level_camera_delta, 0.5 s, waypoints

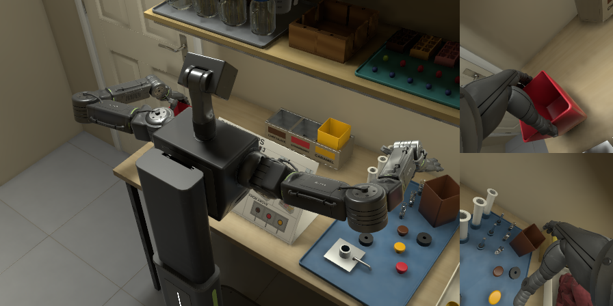R 498 1138 1128, 0 100 0, 80 0 60, 81, tips 12 -31 88, 17 110 90, 3 110 91, -11 111 87, -26 105 70. L -286 1260 1701, 0 100 -1, -61 -1 -79, 81, tips 15 14 102, 17 -93 102, 3 -89 105, -11 -89 102, -23 -86 87. Base. Camera 1391, -4 66 75, 100 6 0

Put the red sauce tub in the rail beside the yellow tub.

R500500500500500500500t500500501m500499501r500500500l501500501 L541446508500500500497t494478503i500516504m500511501r501504501l500502501
